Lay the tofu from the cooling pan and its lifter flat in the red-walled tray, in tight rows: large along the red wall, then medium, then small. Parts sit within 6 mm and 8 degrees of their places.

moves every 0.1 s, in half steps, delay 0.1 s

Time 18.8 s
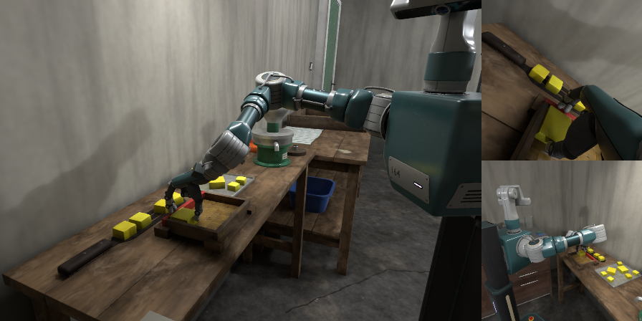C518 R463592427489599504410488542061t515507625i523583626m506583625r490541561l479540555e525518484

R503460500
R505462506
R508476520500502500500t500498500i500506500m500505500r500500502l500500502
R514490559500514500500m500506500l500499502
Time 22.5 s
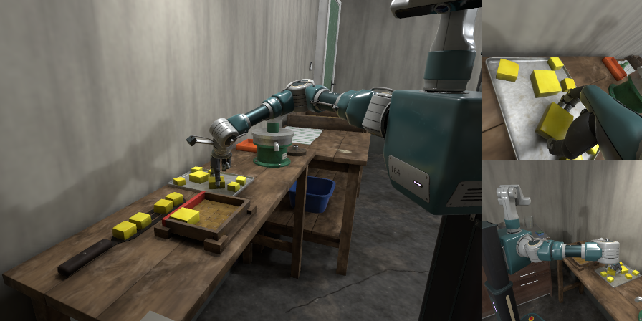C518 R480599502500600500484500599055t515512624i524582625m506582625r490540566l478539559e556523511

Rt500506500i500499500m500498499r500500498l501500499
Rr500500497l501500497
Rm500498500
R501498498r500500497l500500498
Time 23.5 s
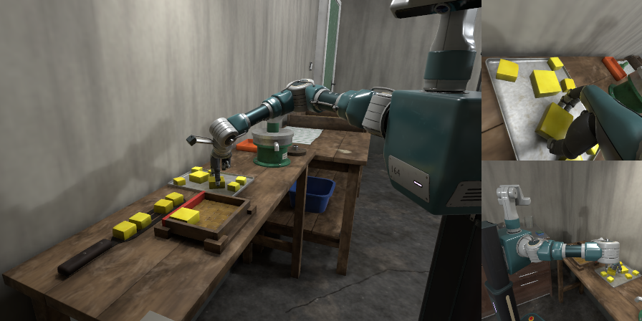C518 R480597502500600500484500599055t515512624i524582625m506582625r490541561l479540555e556523512

R495412452500472500500
R488432417500460500500
R484462389500450500500e479476485
R480486377500444500500
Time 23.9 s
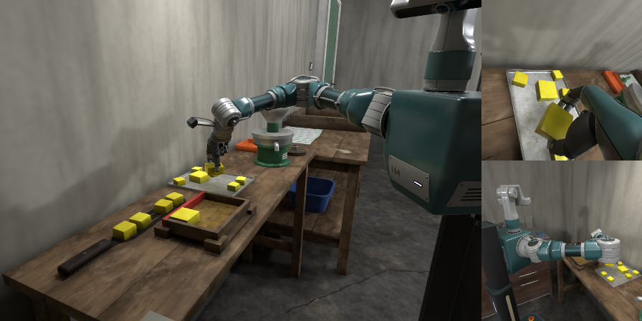C518 R478582493500600500467500594055t515512624i524582625m506582625r490541561l479540555e557519512

R483494377500442500500
R483498377500440500500
R483500377500442500500
R483502377500448500500
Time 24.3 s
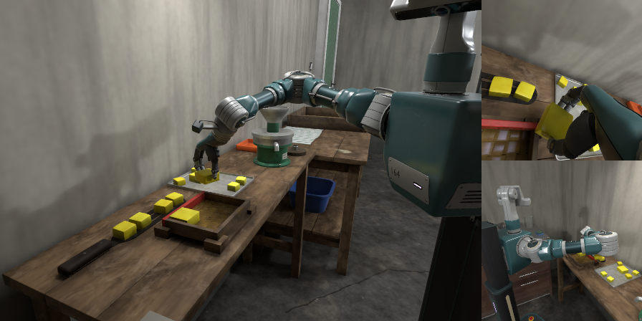C518 R474580467500600500431500572055t515512624i524582625m506582625r490541561l479540555e550516507

R484508385499454502500e454490464
R489518413499468502500e462496470
R494524444499482502500e472502477
R497516473500492500500
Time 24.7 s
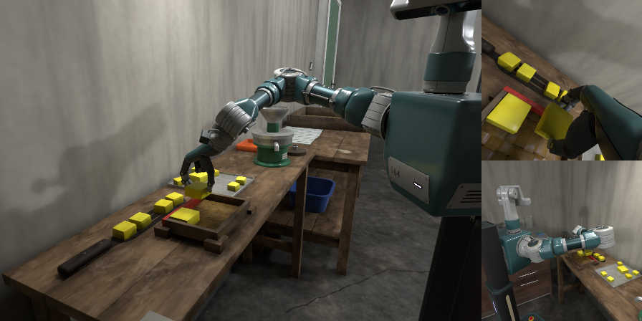C518 R471582444500600500411500546055t515512624i524582625m506582625r490541561l479540555e540514499

hold
R501498498
hold
R503500500
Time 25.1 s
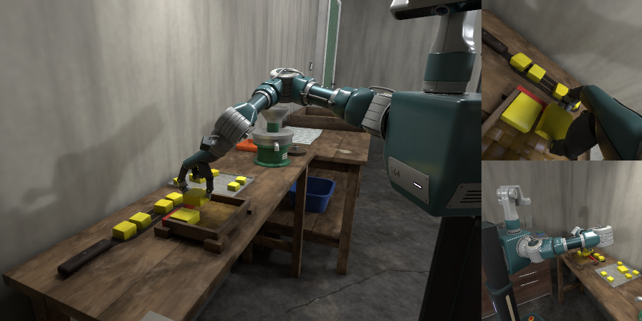C518 R470584441500600500410500543055t515512624i524582625m506582625r490541561l479540555e538514497

R504502498
R507504497500502503500
R505512496
R502520497502500501500
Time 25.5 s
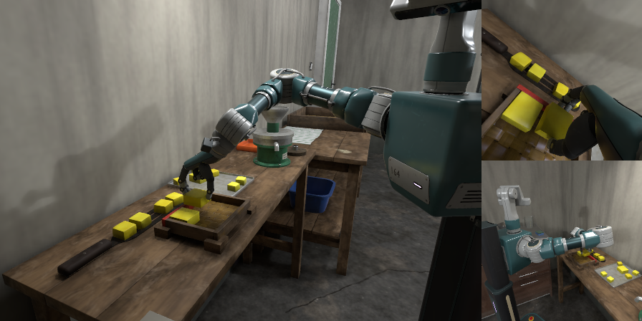C518 R471585441499600500410499543055t515512624i524582625m506582625r490541561l479540555e538514498

R502522497504500505500
R505518496506500512500
R509516494508500516500
R509516494508500516500
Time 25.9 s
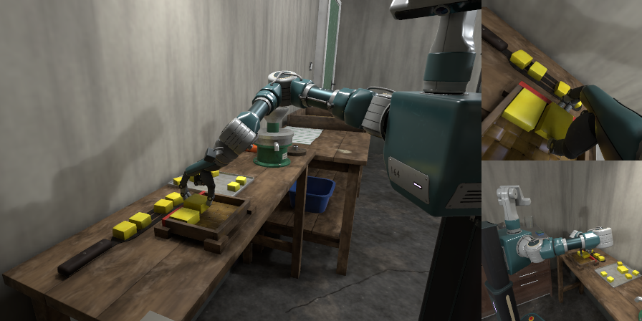C518 R471590440494600503410493543055t515512624i524582625m506582625r490541561l479540555e537517497

R504512495505500511500
R497506493
R496502495
R498502496t500503500r500500499
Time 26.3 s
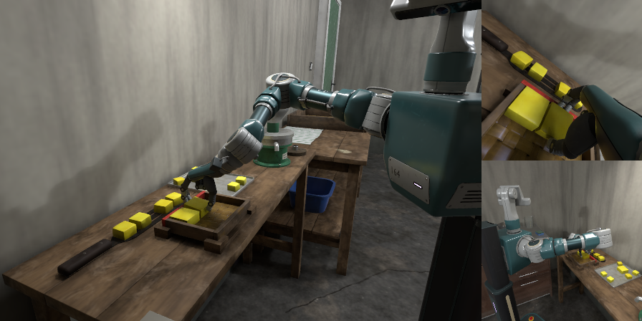C518 R471592440488599506411486543055t515512624i524582625m506582625r490541561l479540555e535518496

Rt500501500i500499500m500499500r500500499
R501500498t500499500i500501500m500501500r500500501
Rt500499500i500502500m500502500r500500501
Rt500498500i500503500m500503500
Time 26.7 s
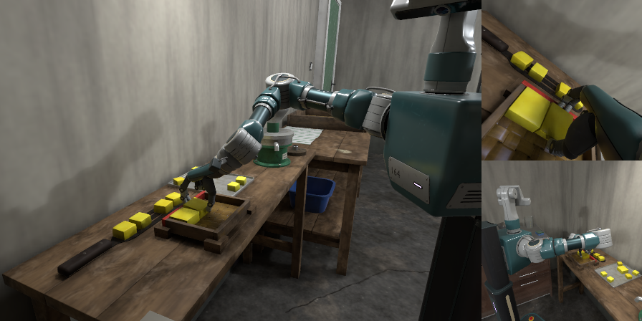C518 R470593440487599506411486543057t515511624i524583625m506582625r490541561l479540555e535519496

Rt500498500i500503500m500503500
Rt500497500m500503500
Rt500498500m500503500
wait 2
Rm500499500r500500501l500500501
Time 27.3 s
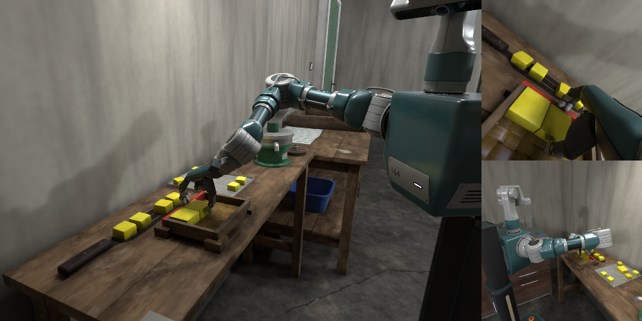C518 R470593440488599506411486543063t515508624i524586625m506587625r490541562l478540556e535519496

Rm500499500
hold
R501498498
R497496500
R493494503
R493494503r500500502l500500501
R496496502
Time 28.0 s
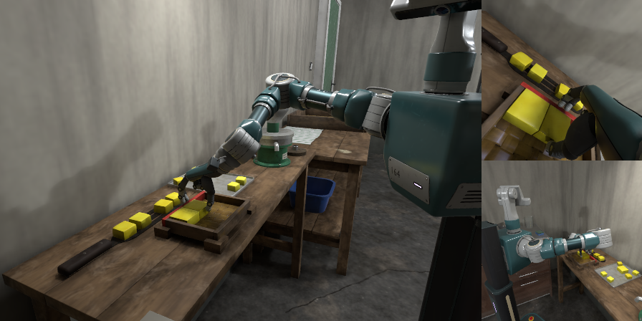C518 R469592440488599506411486543063t515507624i524586625m506586625r490541563l478540556e535518496

R497498500
Rl500499501
hold
Rl501499501
Rt501499500i500503500m500503500
R505498496t501498500i500504500r500500501l501500501
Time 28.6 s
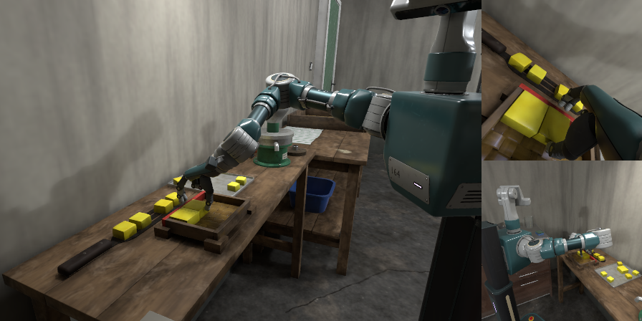C518 R469592440488599506411486543064t515506624i524586625m506586625r490541564l478539558e535518496

R508494496t501497500m500503500
R507478497t500498500r500500501l500500501
R503464500
R500466503
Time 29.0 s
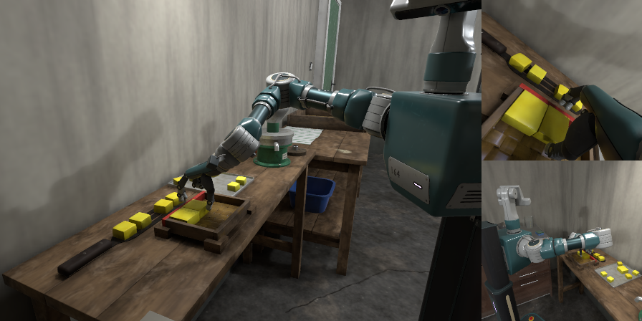C518 R469590440488599506411486543070t515504624i524589625m506589625r490541565l479539559e535518496

R501478513t500501500i500499500
R498488548498502499500
R494494584498504499500
R493498609498506496500e566510552
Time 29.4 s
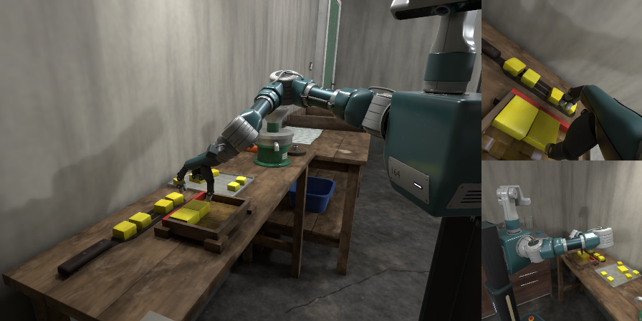C518 R469585445488599506411487543070t515504624i524589625m506589625r490540566l479539559e539516499

R491500615499508494500e563508546
R491498615496510495500e559510538
R491498615496510495500
R490498616496510495500
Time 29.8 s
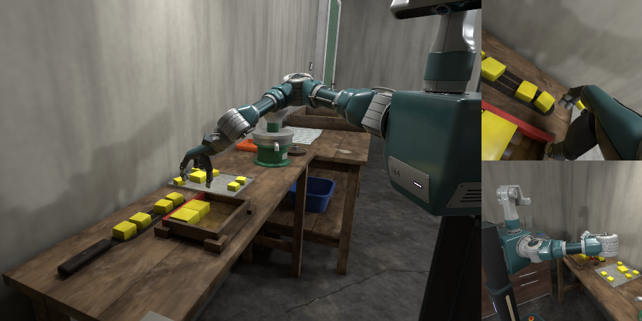C518 R466585468492600504413491548069t515505624i524589625m506589625r490540566l479539559e552518509

R490498616497510493500
R491498615497508493500
R491500615498508496500
R492506610497508498500
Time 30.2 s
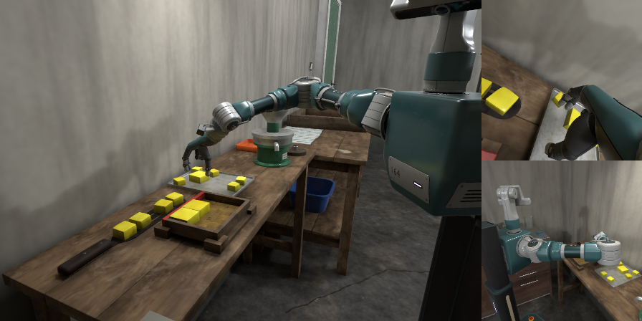C518 R464585493497600502416496554069t515505624i524589625m506589625r490540566l479539559e561521514

R493512601497508498500e508502503
R496520574
R497524542501502498500
R500518517
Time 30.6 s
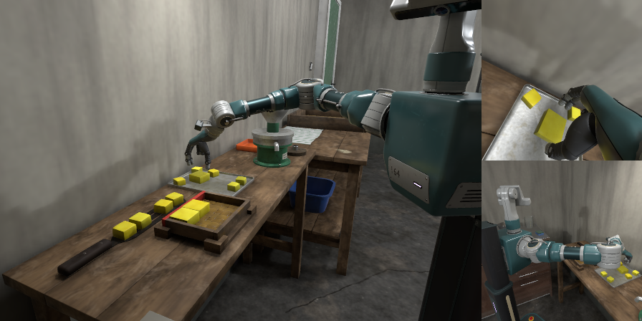C518 R462588514499600499419499558069t515505624i524589625m506589625r490541566l479539559e564523515

hold
hold
R504498498
hold
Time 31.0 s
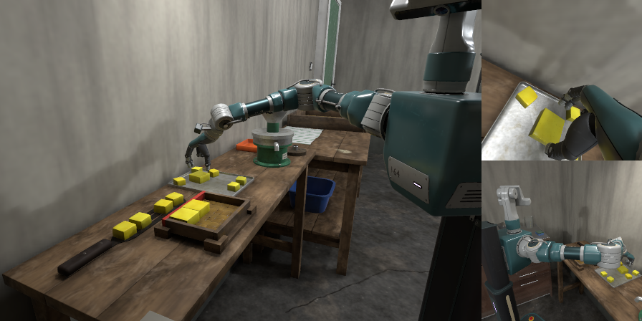C518 R462590517500600500419500558069t515505624i524589625m506589625r490540566l479539559e563523515

hold
R502518497499500502500
R502536497
R503540500500500503500
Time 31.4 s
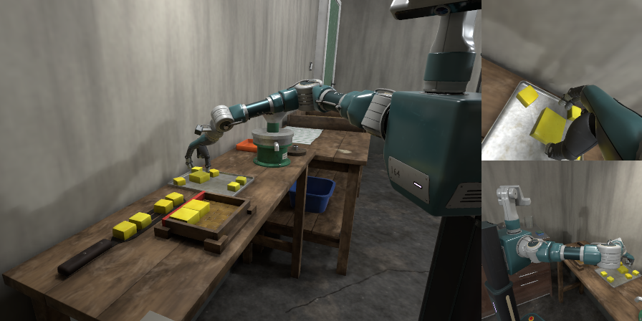C518 R462593516499600499419500558069t515505624i524589625m506589625r490540566l479539559e563523515

R501528498
R504514498
hold
hold
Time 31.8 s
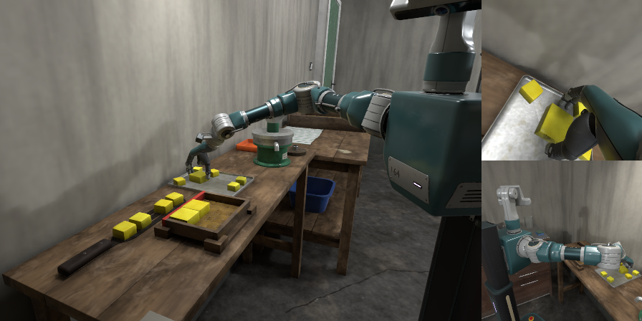C518 R462598517498600500419499558069t515505624i524589625m506589625r490540566l479539559e562525515

R501498498t500503500i500496500m500497500
Rt500506500i500494500m500495500
Ri500494500m500495500
Rt500505500i500494500m500495500
Rt500505500i500494500m500495500
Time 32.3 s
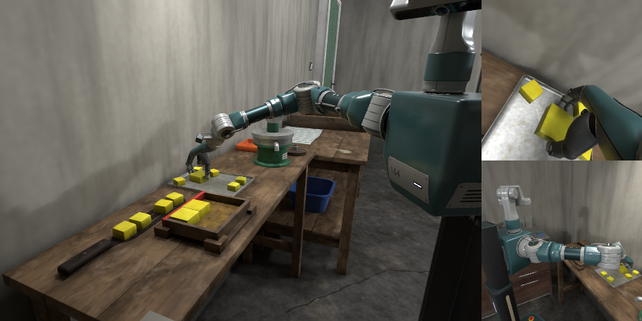C518 R462598517498600500419499558060t515509624i524583625m506585625r490540566l479539559e562525515

Ri500495500m500495500
Rt500499500i499500500m500495500
Rt500502500i499499500m500499500
Rt500506500i499498500r500500498l500500499
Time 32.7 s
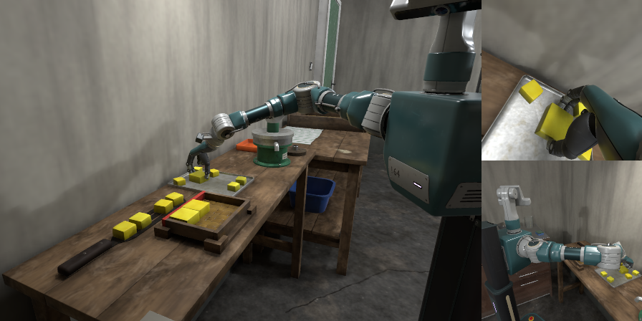C518 R462598517498600500419499558055t515510624i524580625m506580625r490540566l479539559e562525515

Ri500498500r500500497l500500498
Rm500499500l501500497
R503494500i500497500r500500497
R503474500r500501498l500501498
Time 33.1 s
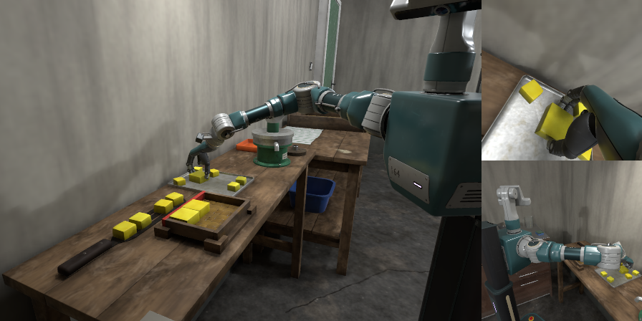C518 R462598517498600500419499558055t515511624i524581625m506581626r490540563l479539557e562525515

R502448494m500498499
R507422473500498500500
R513410448500494500500
R520432414501492498500
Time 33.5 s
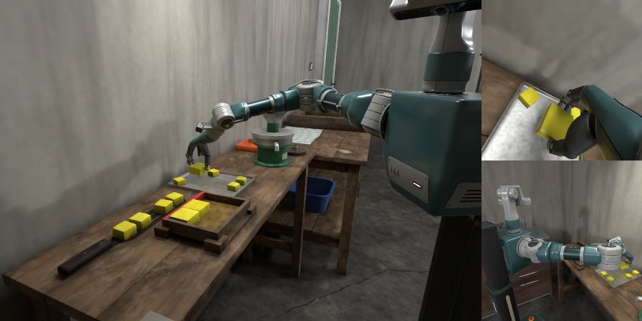C518 R463587514498600500418498558055t515511624i524581625m506581625r490541561l478540555e565524515

R526464388500492497500
R527486374500490497500
R528494372498488499500
R529498371498488499500e471484486
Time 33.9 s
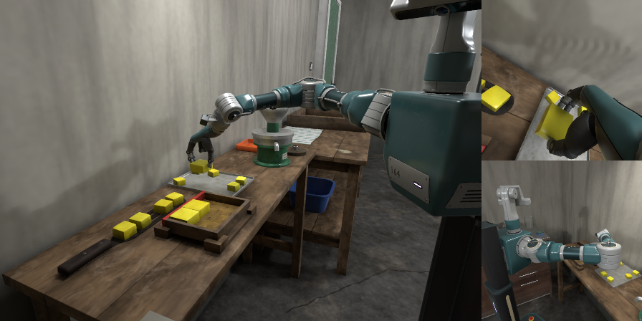C518 R468580491499600500415499552055t515511624i524581625m506581625r490541561l478540555e565522515

R529500371501490498500
R528502372501492498500
R528510382498492499500
R523518410498494499500
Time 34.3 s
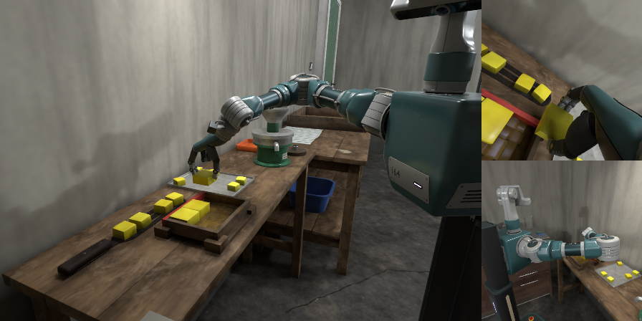C518 R474580464500600500411500546055t515511624i524580625m506581625r490541561l478540555e557518511

R515524442498496499500
R508518471
hold
hold
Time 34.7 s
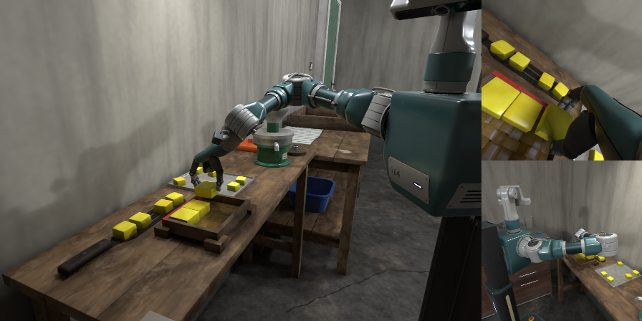C518 R476584454500600499410500544055t515511624i524580625m506581625r490541561l478540555e550518507

hold
hold
hold
R501500496506502499500
R502502494510502500500
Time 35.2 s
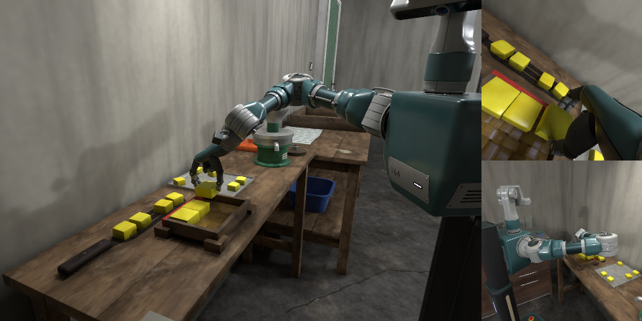C518 R476584454500600500410501544055t515511624i524580625m506581625r490541561l478540555e550518508

R502512494e487494491
R502518497503500500500
R501510496
R500502493
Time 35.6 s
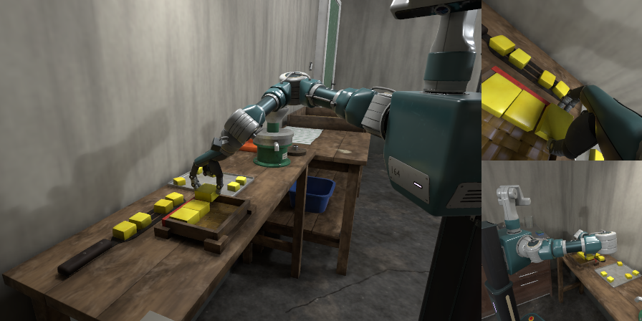C518 R476587453501600504410499545055t515511624i524580625m506581625r490541561l478540555e547517505

R500502493
R501506496
R501506498499500502500
R502504501495500504500
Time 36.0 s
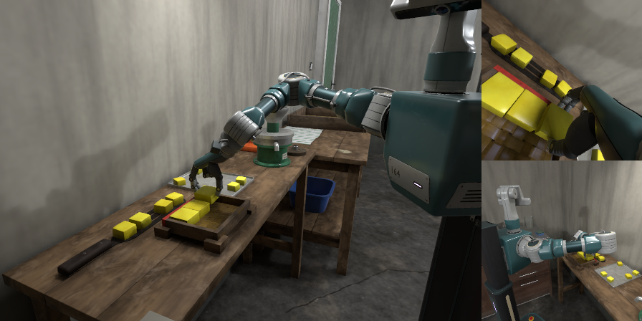C518 R476588453501600504410499545055t515511624i524580625m506581625r490541561l478540555e546517505

R506508502497500510500t502505500m500498500r500500499
R510510500502500514500
R511512495506500516500
R506510495507500515500
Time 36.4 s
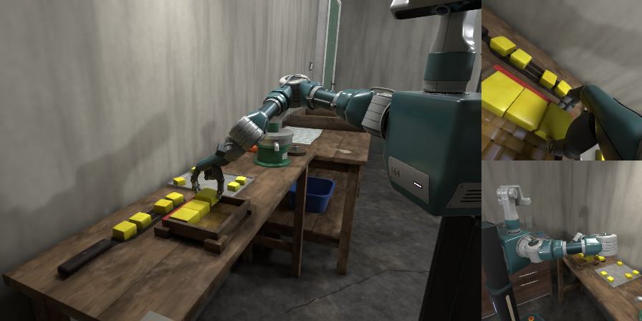C518 R477590453493600503411493545055t516511625i524581625m506581625r490541561l478540555e548519506

R503510500
R499508502500500503500t500504500i500498500m500499500
R499504502t500501500i500499500
Rt500499500i500501500m500501500
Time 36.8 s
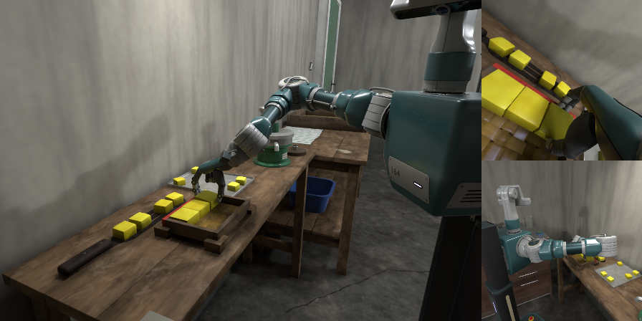C518 R477592453488599505411487544055t516511625i524581625m506581625r490541560l478540555e547521506

R503500500t500499500m500502500
Rt500498500i500502500m500503500
Rt500498500i500503500m500503500
Rt500497500i500503500m500503500
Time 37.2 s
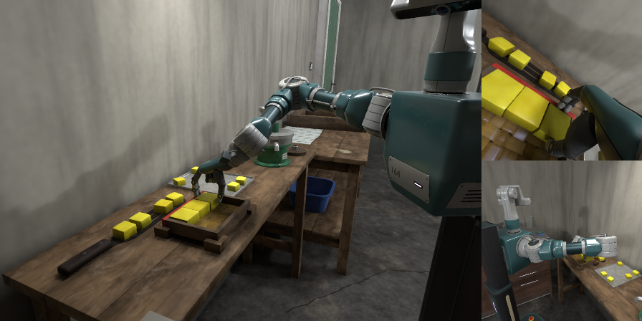C518 R477593453488599505411487544060t516508625i524583625m506583625r490541560l478540555e548521507

Rt500499500m500503500
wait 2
R499496502m500500501
R496494502m500499500
R494496501i500501500m500499500r500500501l500500501
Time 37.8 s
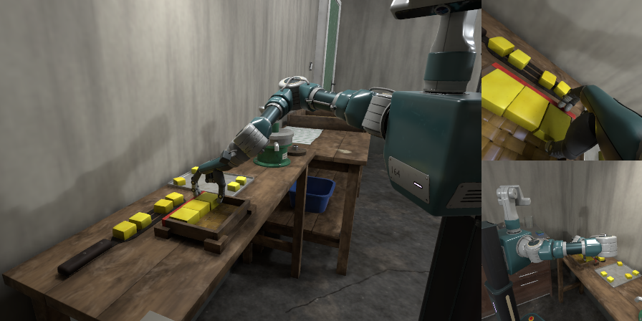C518 R476593454488599505411487544063t516507625i524585625m506586625r490541560l478540555e548521507

R494498501m500500499r500500502
Rm500501500
hold
Rt500501500
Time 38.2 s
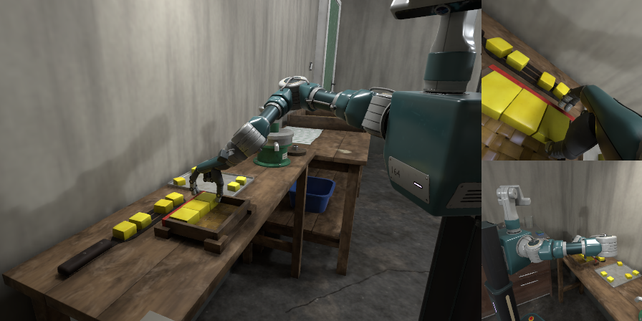C518 R475592454488599505411487544064t516507625i524585625m506586625r490541562l478540556e548521507

hold
Rt500498500i500504500m500503500r500499501l500499501
R505496496t499497500r500500502l500500501
R508494496m500503500l500500502
R507480497r500500502
R503466500
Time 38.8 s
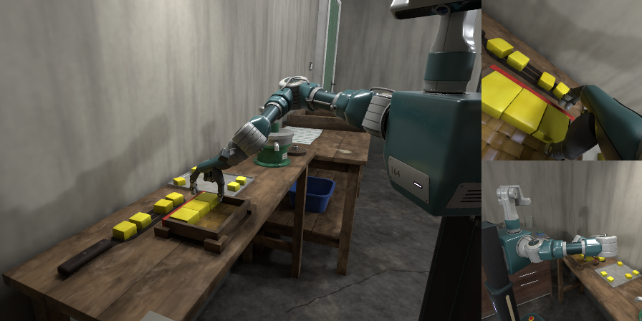C518 R476591454488599505411487544070t515504625i524589625m506589625r490541564l478540558e548521507

R498464499l501500501
R490474497t500502500i500498500m500497500r500500501l501499501
R460486501500498497500t500504500i500495500m500495500
R427494502497496493500t500504500m500495500e469488478
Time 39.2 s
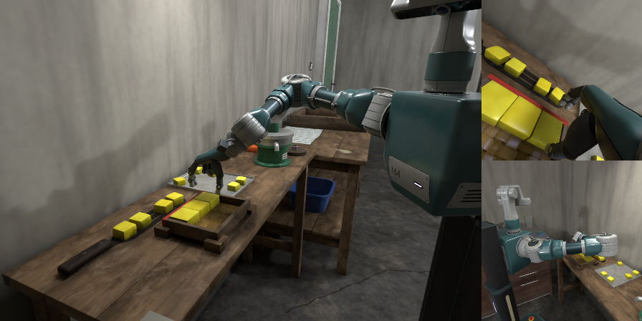C518 R474585454488599505411487544068t515505625i524588625m506588625r491541566l479539559e549519507

R404498503497492490500t500504500i500495500m500495500e456486466
R396498504495490489500t500504500e450490459
R400506505495492489500t500504500
R410514504496492492500t500502500i500498500m500498500
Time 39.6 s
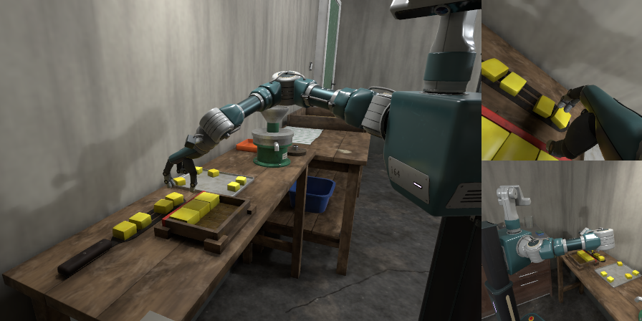C518 R454585455496600502408496539058t515510625i524583625m506582625r491541566l479539559e540516500

R437524502497494493500t500503500i500497500m500497500r499500498l500500498
R467530501t500501500i500499500m500499500r499500500l500500501
R488522499500498500500m500501500l500500501
Ri500501500r500500501
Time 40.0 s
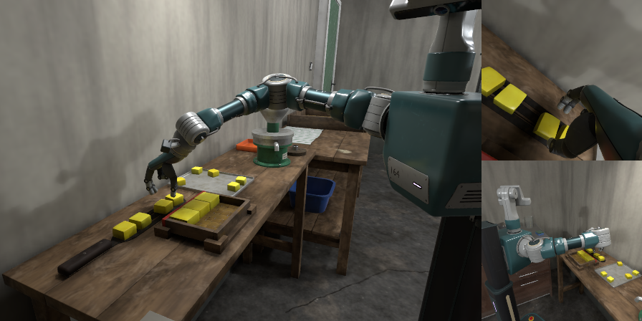C518 R442591455501600500407501536053t515512625i524581625m506580625r490540565l479539559e532519493

hold
R503498500
R503502500
R502518497
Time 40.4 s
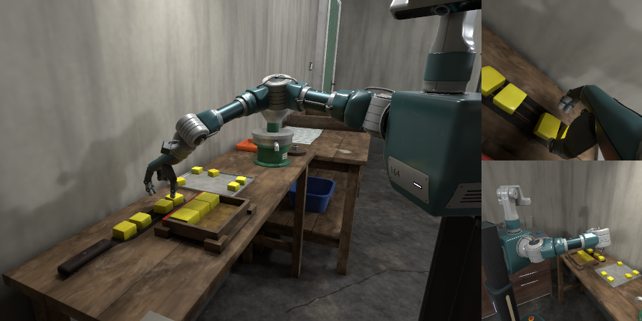C518 R442591456500600500407500536054t515512625i524581625m506582625r490540566l479539560e532519493

R501534496
R501536496499500502500
R501528498
R503514500
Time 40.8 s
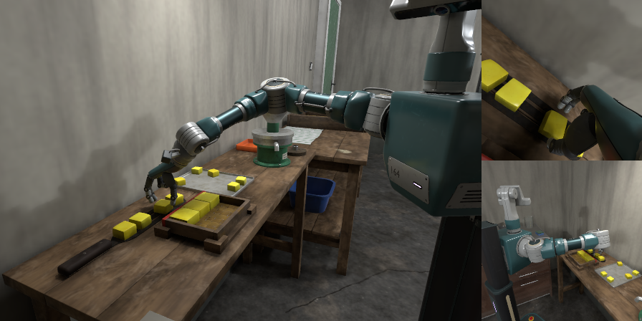C518 R442598455500600499407500536054t515512625i524581625m506582625r490540566l479539560e531522492

hold
hold
Rt500503500i500497500m500497500
Rt500505500i500495500m500495500
Ri500495500m500495500
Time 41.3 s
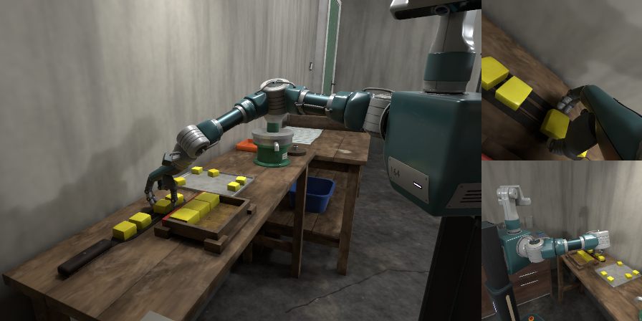C518 R442599455500600499407500536052t515513625i524580625m506580625r490540566l479539560e531523492

Rt500505500i500495500m500495500
Rt499504500i500495500m500495500
Rt499504500i500495500m500495500
Rt500500499i500499500m500499500
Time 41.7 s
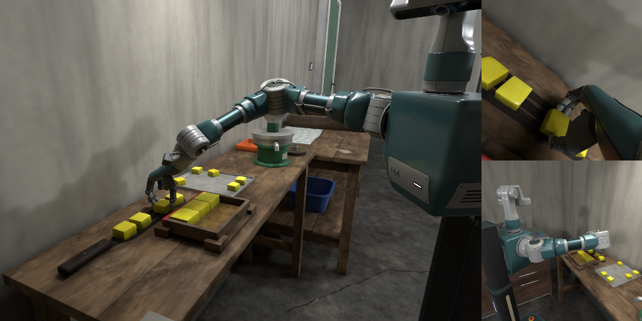C518 R442599455500600499407500536041t515518625i524574626m506574625r490540566l479539560e531523492

Rt501505499i500498499m500499499r500500499l500500499
Rr500500497l501500497
Rm500498500
Rm500498500r500500497l501500497
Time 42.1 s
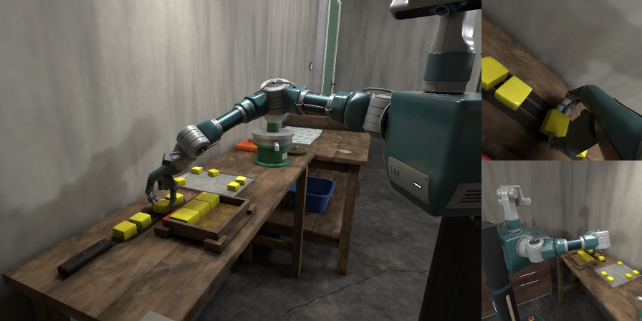C518 R442599455500600499407500536041t515518624i524573625m506574625r490540564l479539558e531523492

Rr500501498l500501498
Rr500501498
R502494497
R502476497
R504450495
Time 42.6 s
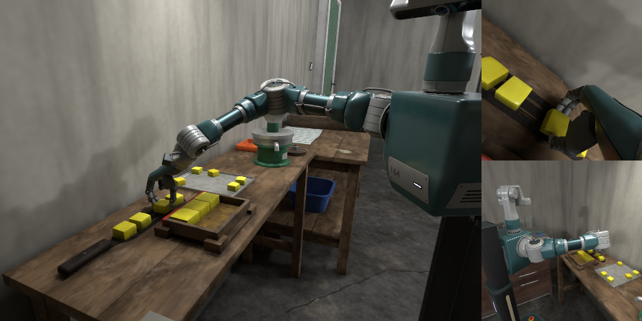C518 R442599455500600499407500536040t515518624i524574625m506574625r490541561l479540555e531523492

R514424483500502500500
R532410466500504500500e510456503
R556430439500504500500
R576460419501506498500
